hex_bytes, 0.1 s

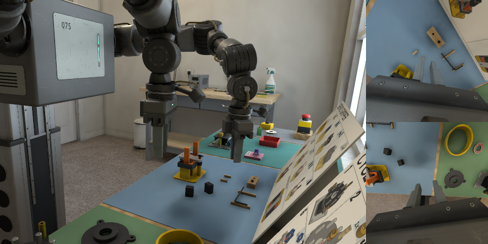R -44 201 577, 0 100 0, -19 0 -98, 30. L 169 275 749, 0 100 0, 16 0 -99, 16. Base. Camera 361, 1 23 97, 100 -4 0

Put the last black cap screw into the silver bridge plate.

800800800800800800BA082982281280780C721DA2800800800
